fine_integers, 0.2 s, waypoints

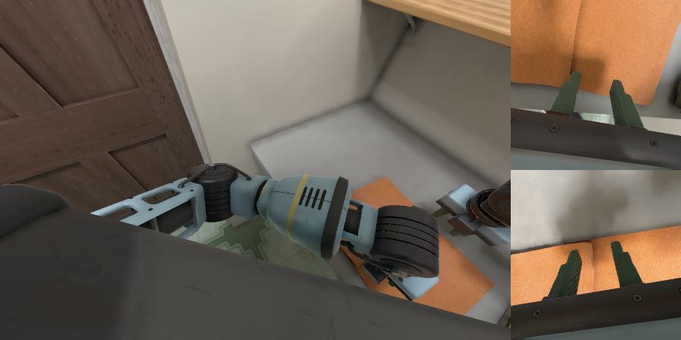R 446 -410 857, 20 -21 -96, -73 -68 0, 39. L 294 -236 864, 2 -38 -92, -71 -65 25, 39. Base. Head 14 55. Camera 180 17 1308, 56 14 -82, 24 -97 0
44617,-41008,85725,27471,-11969,4040,3918,29430,-23638,86381,25649,-10677,2447,3872,0,0,0,2456,9602

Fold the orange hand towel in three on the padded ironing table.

45495,-39993,85674,27465,-11972,4044,3415,30534,-23068,86348,25977,-10917,2730,3470,-8,9,-3,2456,9598
